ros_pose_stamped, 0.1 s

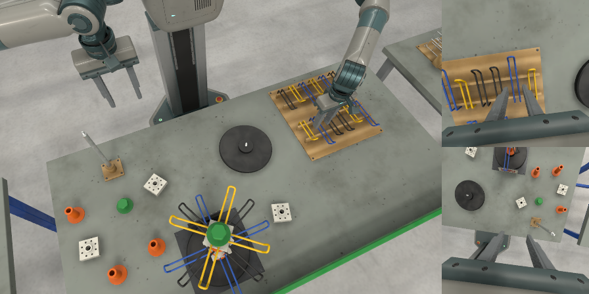R 441 -305 342, 0 1 -100, 0 -100 -1, 61. L 592 325 52, -1 0 -100, 0 -100 0, 38. Base. Camera 975 -267 944, -43 20 -88, 40 92 1
right_pose: {position: {x: 0.4410, y: -0.3045, z: 0.3417}, orientation: {x: -1.000, y: -0.002, z: 0.000, w: 0.004}}
right_gripper: {position: 0.0610}
left_pose: {position: {x: 0.5924, y: 0.3251, z: 0.0523}, orientation: {x: -1.000, y: 0.001, z: 0.004, w: 0.000}}
left_gripper: {position: 0.0377}
base: {forward: 0.0000, left: 0.0000, turn_left: 0.000}

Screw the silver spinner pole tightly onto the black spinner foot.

right_pose: {position: {x: 0.4408, y: -0.3747, z: 0.3148}, orientation: {x: -1.000, y: 0.003, z: -0.001, w: -0.001}}
right_gripper: {position: 0.0510}
left_pose: {position: {x: 0.5935, y: 0.3238, z: 0.0513}, orientation: {x: -1.000, y: 0.001, z: 0.001, w: 0.000}}
